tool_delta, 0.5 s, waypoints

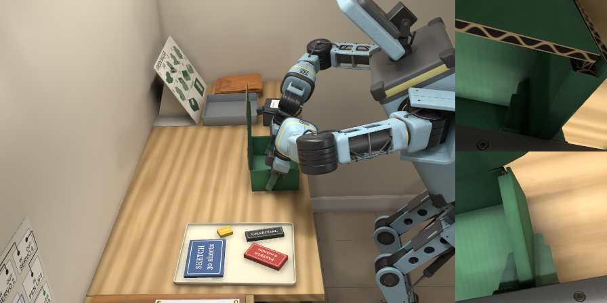R 86 949 1648, -39 92 2, 5 0 100, 9. L 74 949 1418, -38 93 2, -5 0 -100, 10. Base. Camera 970, -3 50 87, 100 7 0

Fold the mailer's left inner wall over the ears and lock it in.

R503500501500500500491 L497500501500500500499 B500500500
